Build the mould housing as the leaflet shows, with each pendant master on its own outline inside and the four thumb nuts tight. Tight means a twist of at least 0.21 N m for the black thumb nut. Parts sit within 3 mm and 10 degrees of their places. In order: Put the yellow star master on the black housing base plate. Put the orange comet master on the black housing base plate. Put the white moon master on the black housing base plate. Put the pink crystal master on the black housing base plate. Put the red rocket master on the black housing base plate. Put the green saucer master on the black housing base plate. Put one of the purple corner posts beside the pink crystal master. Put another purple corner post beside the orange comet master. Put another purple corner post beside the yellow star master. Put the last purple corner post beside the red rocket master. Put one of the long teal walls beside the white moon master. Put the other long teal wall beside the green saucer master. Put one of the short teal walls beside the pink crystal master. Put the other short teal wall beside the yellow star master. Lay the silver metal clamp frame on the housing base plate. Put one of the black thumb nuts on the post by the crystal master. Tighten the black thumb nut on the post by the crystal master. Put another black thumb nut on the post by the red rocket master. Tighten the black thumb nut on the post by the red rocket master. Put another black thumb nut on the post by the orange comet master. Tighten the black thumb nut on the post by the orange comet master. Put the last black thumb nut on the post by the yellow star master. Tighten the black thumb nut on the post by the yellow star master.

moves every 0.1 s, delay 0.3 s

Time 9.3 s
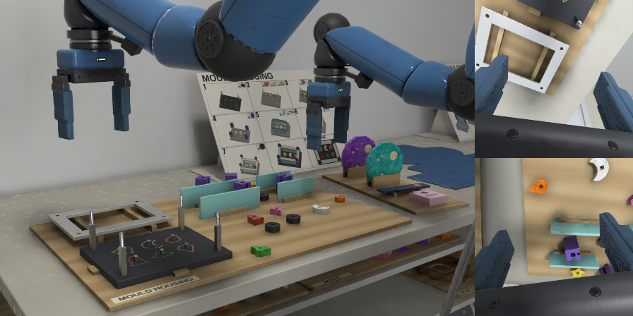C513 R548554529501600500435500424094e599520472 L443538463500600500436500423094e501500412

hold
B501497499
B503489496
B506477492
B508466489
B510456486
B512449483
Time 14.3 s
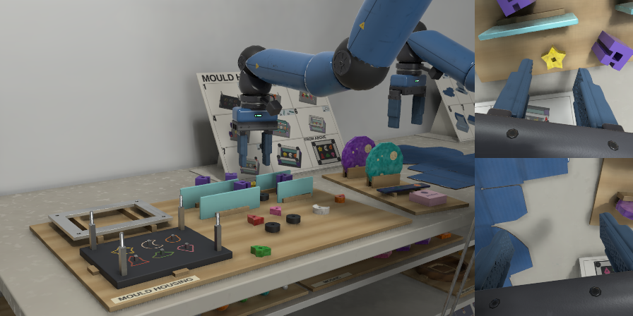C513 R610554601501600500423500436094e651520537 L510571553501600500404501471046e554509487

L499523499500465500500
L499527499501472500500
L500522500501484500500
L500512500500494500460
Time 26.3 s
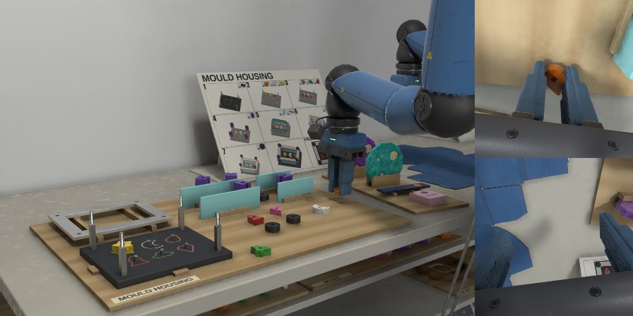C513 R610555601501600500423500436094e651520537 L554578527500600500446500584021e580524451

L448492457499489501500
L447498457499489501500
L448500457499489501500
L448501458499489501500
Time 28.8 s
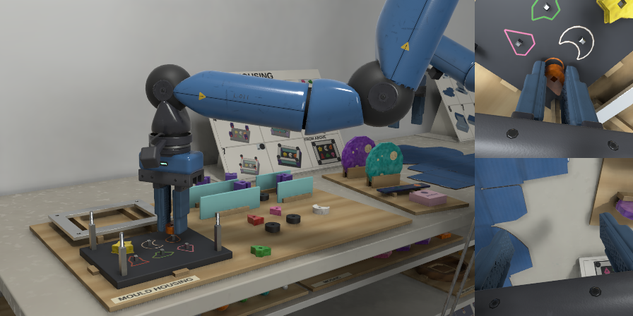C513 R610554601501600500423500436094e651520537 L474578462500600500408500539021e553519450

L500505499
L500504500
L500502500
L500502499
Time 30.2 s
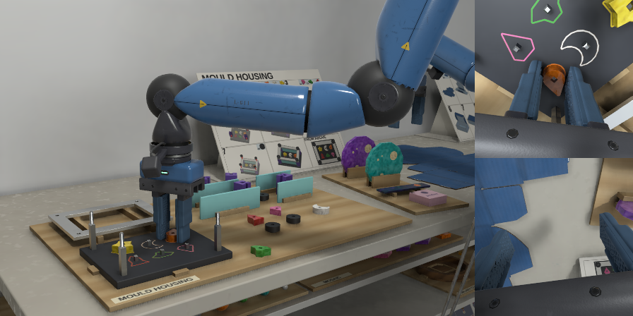C513 R610555601501600500423500436094e651520537 L474581461500600500408500539028e553519450

L500485500500500500520
L502473501
L507463505500501500500
L521465514500502500500
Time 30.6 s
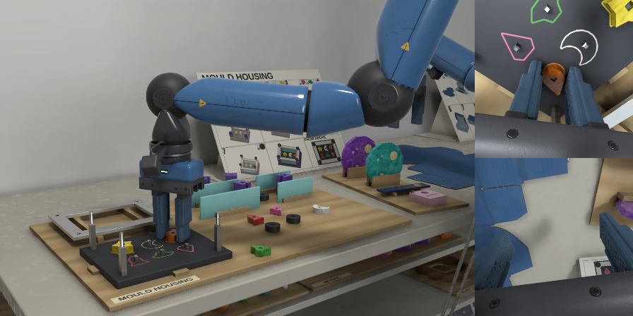C513 R610554601501600500423500436094e651520537 L474580461500600500408500539028e553519450

L535473523500504500500
L547485531500505499500
L554495536500506499500
L556500538500506499500
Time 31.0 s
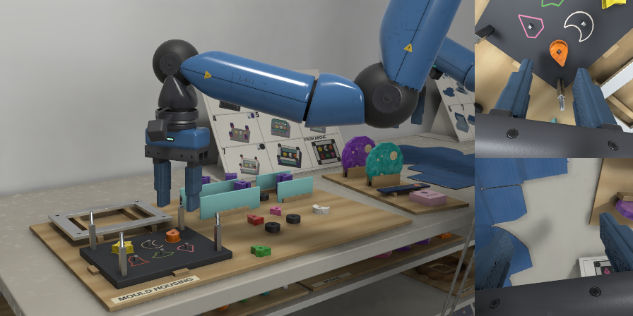C513 R610554601501600500423500436094e651520537 L478567464500600500408500540048e557520450

L556501539500506499500
L557501539500506499500
L557501538501507499500
L557501538501507499500
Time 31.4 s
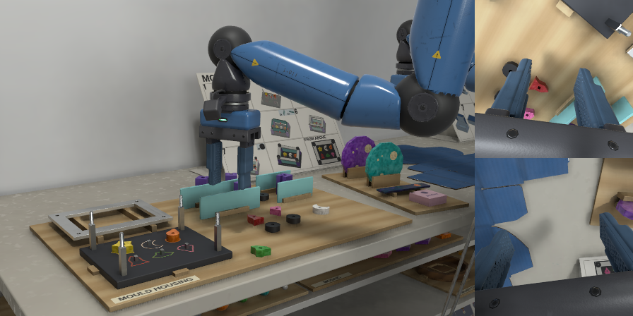C513 R610555601501600500423500436094e651520537 L500562480500600499412500548048e572523450

L556503537501506500500
L549511532501505500500
L540519526501504499500
L524519516
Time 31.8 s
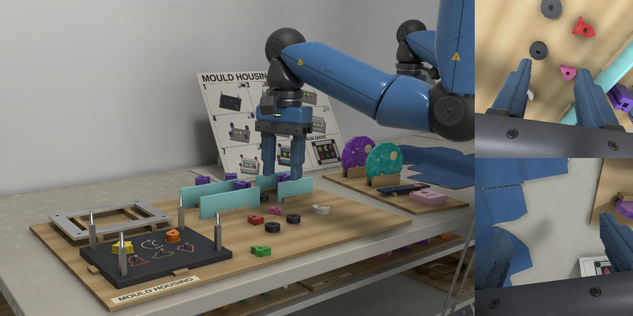C513 R610554601501600500423500436094e651520537 L525563497500600499417500556048e582524445

L511514507500501499500
L504508502500501499500
hold
L500500500
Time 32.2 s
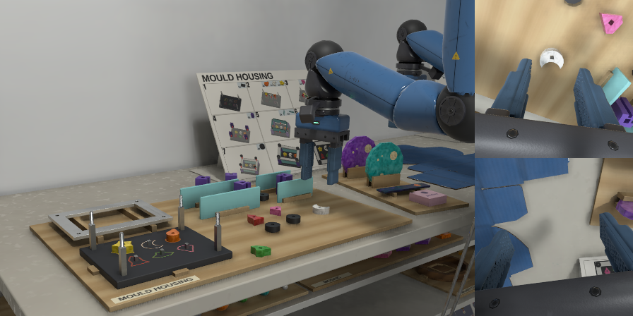C513 R610554601501600500423500436094e651520537 L541569508499600500421500561048e584524441

hold
hold
hold
L500501500500495500500
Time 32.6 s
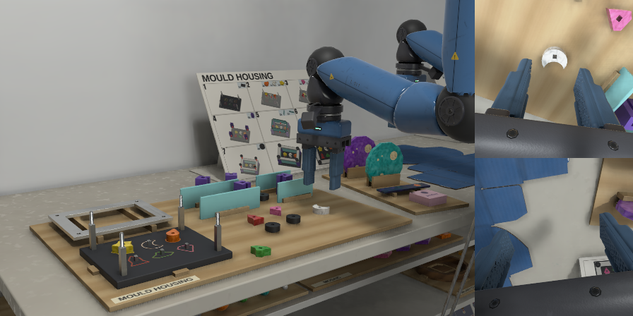C513 R610554601501600500423500436094e651520537 L542571508500600500421500561048e584524441

L500502500500491500500
L501509500500493500500
L501518500500496500500
L500525500
L499526501
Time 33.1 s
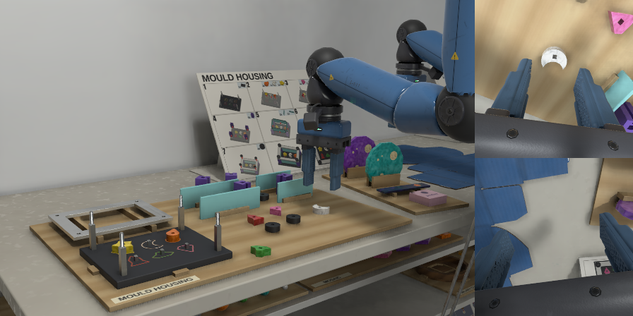C513 R610554601501600500423500436094e651520537 L542571508500600500417500556048e584524441

L499519500
L500510500
hold
hold
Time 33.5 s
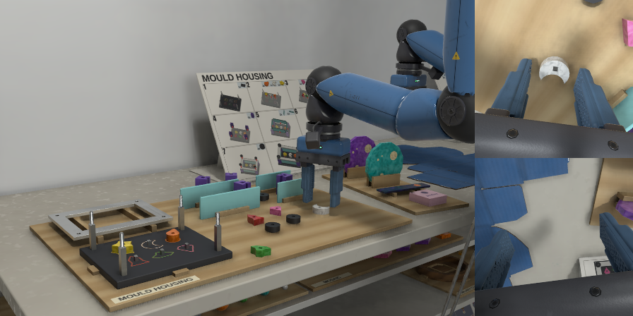C513 R610554601501600500423500436094e651520537 L542581509500600499415501553048e585524441

L500500500501500500460
L500500500501500500460
L500500500500500500460
hold
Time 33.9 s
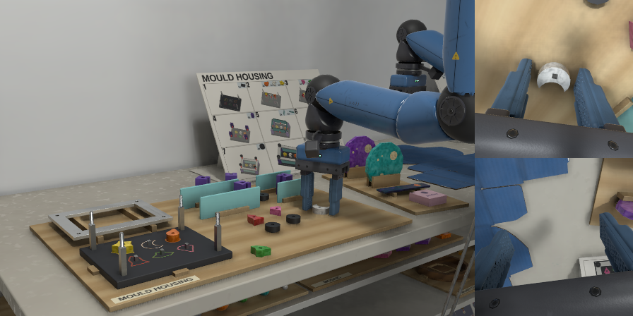C513 R610554601501600500423500436094e651520537 L542584509500600500415500553048e585524441

L500499500500500500462
hold
L500500500
hold
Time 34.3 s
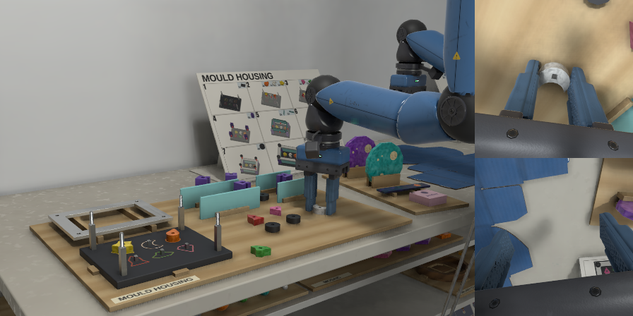C513 R610554601501600500423500436094e651520537 L542584509500600500415500553033e585524441

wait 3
L500494500
L499487499
L494476495
L486466490500502500500
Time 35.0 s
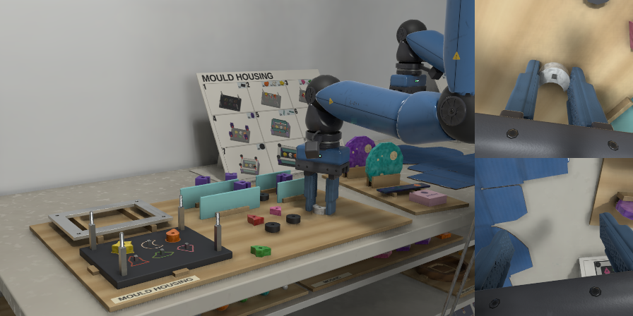C513 R610554601501600500423500436094e651520537 L542584509500600500415500553033e585524441

L473463481500504500500
L460466472499506500500
L451478466499507500500
L447490464499507500500
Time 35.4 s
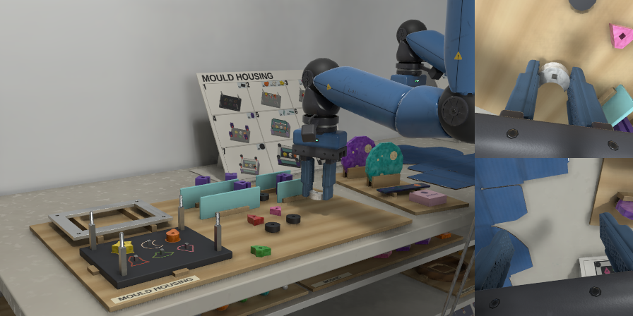C513 R610554601501600500423500436094e651520537 L539574507500600501416500554033e585524441

L446497464499507501500
L447499464499508501500
L448500463499508501500
L448500462499507501500
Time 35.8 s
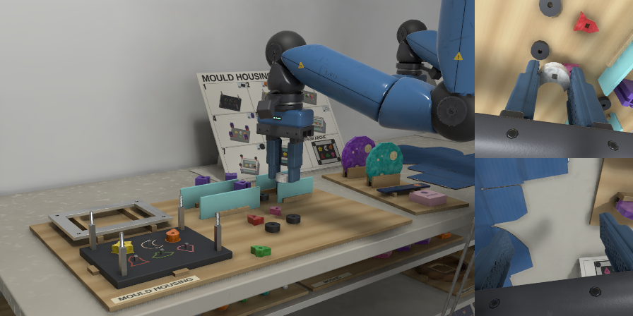C513 R610554601501600500423500436094e651520537 L519564493501600501421500562033e581524446

L447500462499507501500
L447502463499508501500
L448510464499508501500
L451518466500507500500
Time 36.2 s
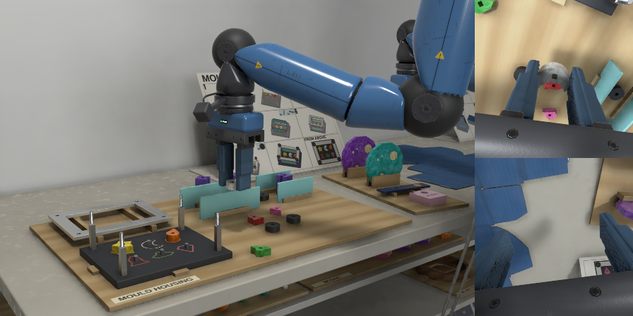C513 R610554601501600500423500436094e651520537 L497563477501600501429500570033e570523450

L461526472500506500500
L472529480499504501500
L484522489
L494512496500501501500
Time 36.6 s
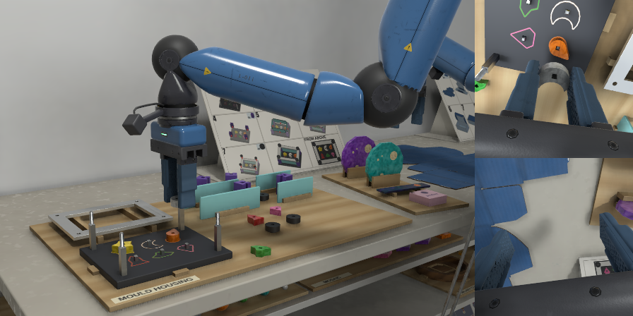C513 R610554601501600500423500436094e651520537 L474568461501600500437500578033e553519450

L499506500
hold
hold
hold
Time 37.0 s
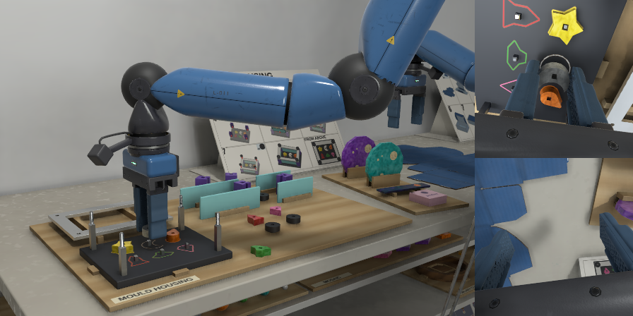C513 R610554601501600500423500436094e651520537 L466577455501600500440500580033e546516448

hold
hold
L499500500
L499502500
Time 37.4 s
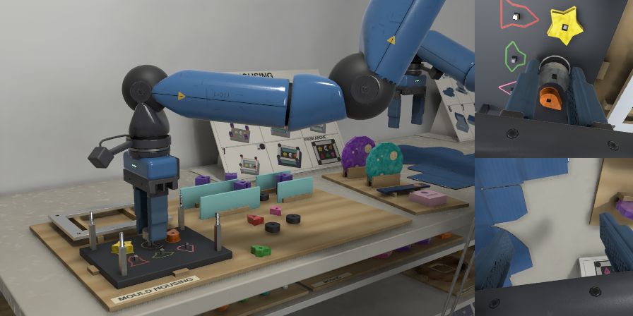C513 R610554601501600500423500436094e651520537 L466578455500600500441500580033e546516448

L499504500
L500505500
L500505500
L500505500500500501500
L500504500
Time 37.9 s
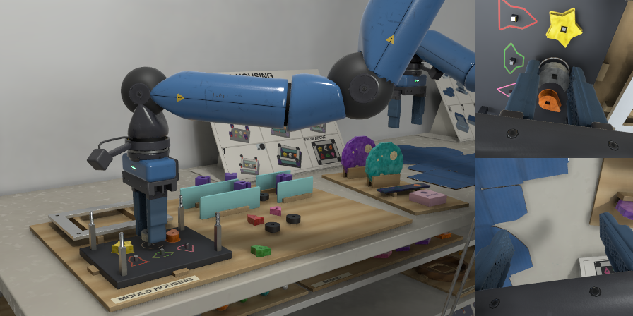C513 R610554601501600500423500436094e651520537 L466579455500600500441500580033e545516449

L500502500
L500501500
L500501500
hold
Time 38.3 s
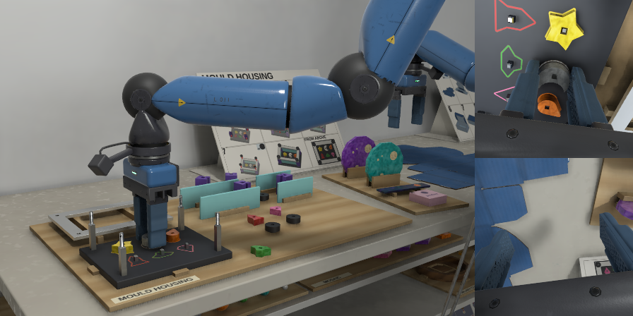C513 R610555601501600500423500436094e651520537 L466581456500600500441500580033e546516449

hold
L500500500500500500514
L500500500500500500507
hold
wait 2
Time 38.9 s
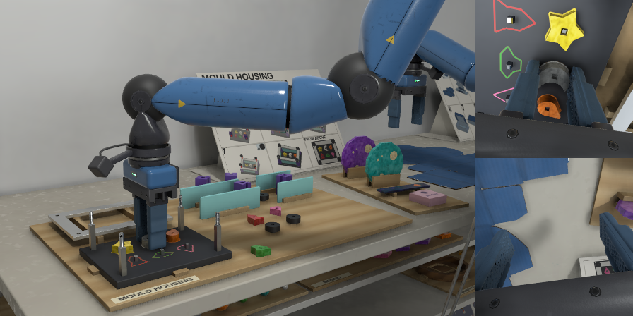C513 R610554601501600500423500436094e651520537 L466581456500600500441500580033e546516449

hold
hold
hold
L500497500
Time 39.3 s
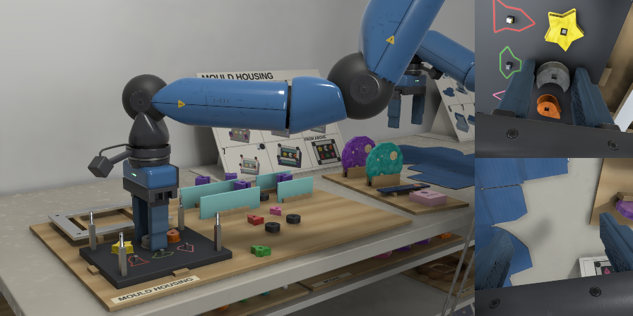C513 R610554601501600500423500436094e651520537 L466581456500600500441500580040e546516449

L500492499
L501483500500499500497
L503471503
L510465510500496500507
L521466519500491499500
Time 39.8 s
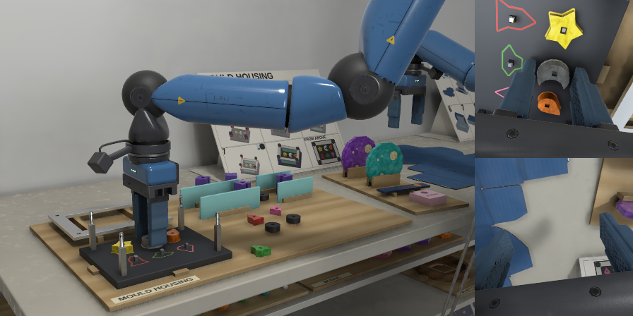C513 R610554601501600500423500436094e651520537 L466579455500600500440500580040e546516449

L532475529500485499500
L540488537500481499500
L545497541500479499500
L547500542500478499500
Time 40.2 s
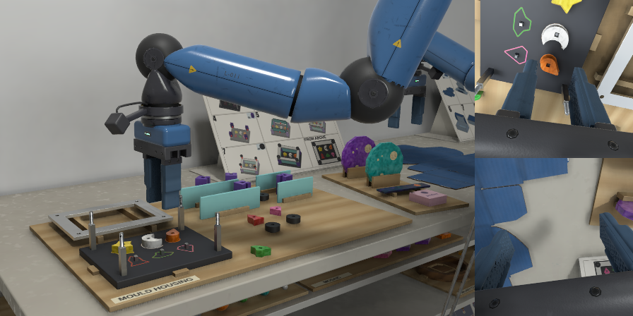C513 R610554601501600500423500436094e651520537 L472564462499600500433500574037e550518450

L547501542500478499500
L547501542501478499500
L547501542501478500500
L547502541501478500500
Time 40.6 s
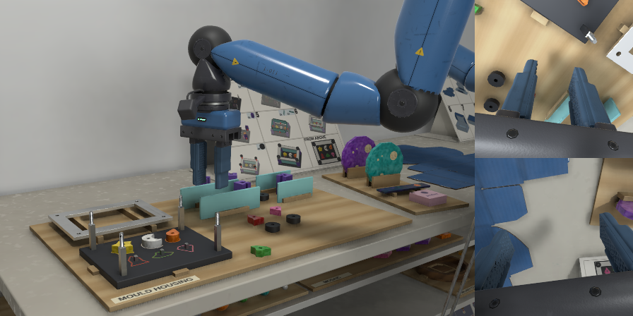C513 R610555601501600500423500436094e651520537 L491562480500600499413500549037e563522452

L543508538501480499500
L534516532500484499500
L523519522500489499500
L511516511501494499500
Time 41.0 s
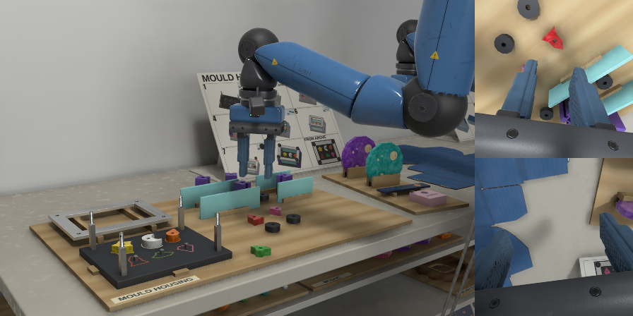C513 R610554601501600500423500436094e651520537 L511563498499600500402499518037e574523451

L504510504
hold
L501501500
hold
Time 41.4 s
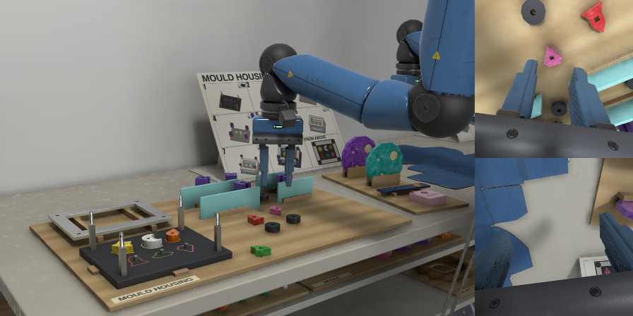C513 R610555601501600500423500436094e651520537 L519570506500600500400500504037e576523451

hold
hold
L500501500
L499503500500501500500
L499510500
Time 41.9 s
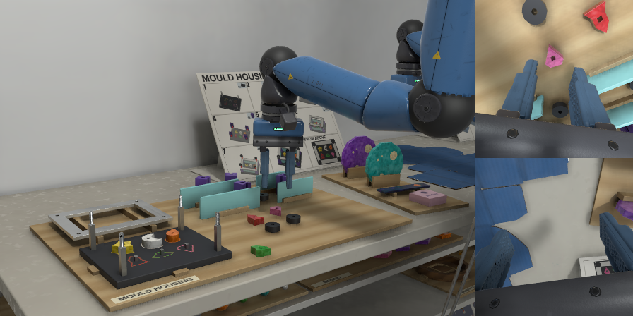C513 R610554601501600500423500436094e651520537 L520571506500600500400500504037e577523450

L500518500
L500524500
L500525500
L500518500
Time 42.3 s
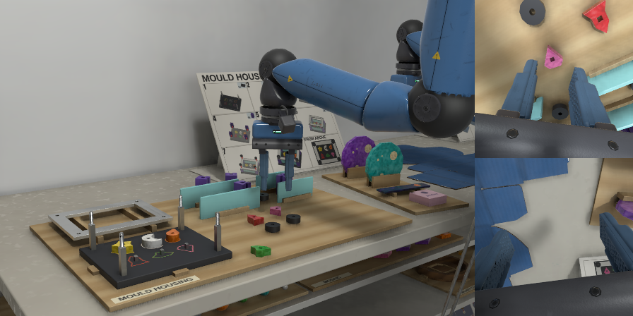C513 R610554601501600500423500436094e651520537 L519573506500600500400500505037e577523450

L501510500
hold
L500500499
L500499500500500500463
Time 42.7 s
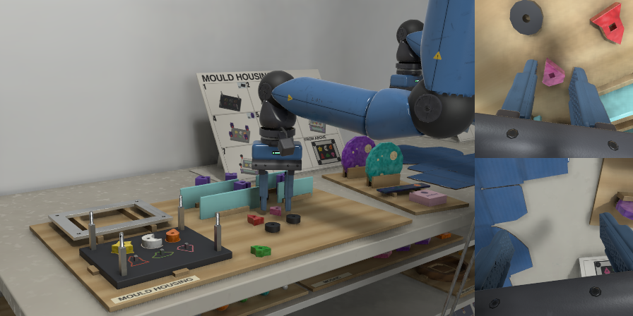C513 R610554601501600500423500436094e651520537 L519583506500600500400500505037e577524450

L500500500
hold
hold
hold
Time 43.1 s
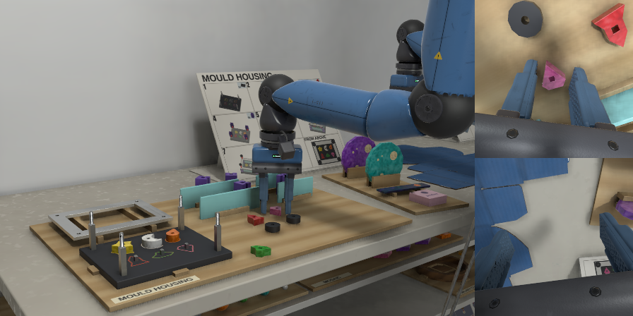C513 R610554601501600500423500436094e651520537 L520584506500600500400500505037e577524450

hold
hold
hold
hold
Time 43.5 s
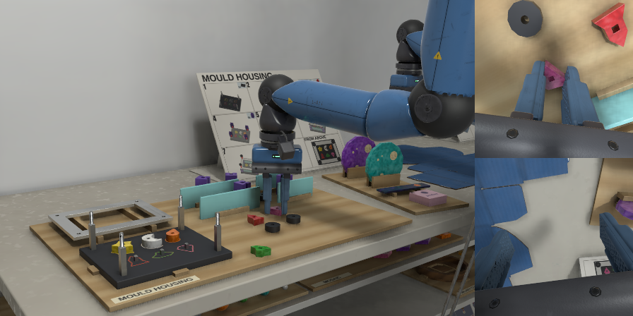C513 R610554601501600500423500436094e651520537 L520584506500600500400500505022e577524450

L500495500
L499489499
L496483494
L491481487500499500500
L482488474500498500500
L472496462500497500500
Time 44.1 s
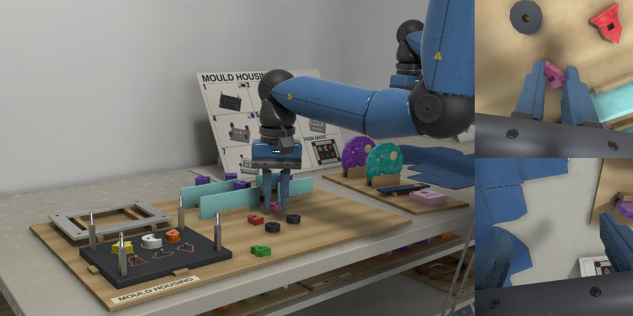C513 R610555601501600500423500436094e651520537 L519581505500600500400500505022e577524450

L466499455500497500500
L463500451499497501500
L463501450499496501500
L463500450499496500500
